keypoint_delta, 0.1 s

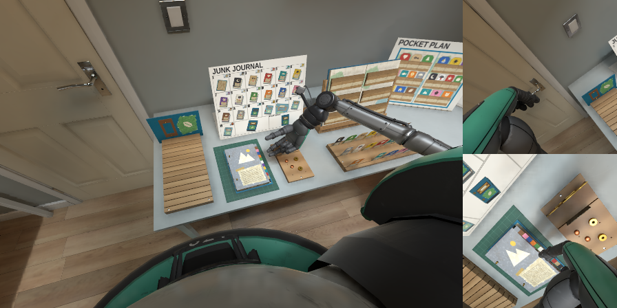R 142 476 359, -88 33 -35, 29 94 16, 96, tips 15 -12 123, 23 102 125, 6 106 126, -10 40 66, -21 39 60. L -362 70 242, 0 100 0, 25 0 -97, 96, tips 15 12 123, 21 -106 124, 4 -106 125, -13 -107 122, -28 -104 102. Base. Head -14 54. Camera 577, 1 83 56, 100 -1 0

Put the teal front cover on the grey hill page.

R491494504504513495501497501t500508502i500494500m500489500r500500500l500500500 L500500500 B500500500
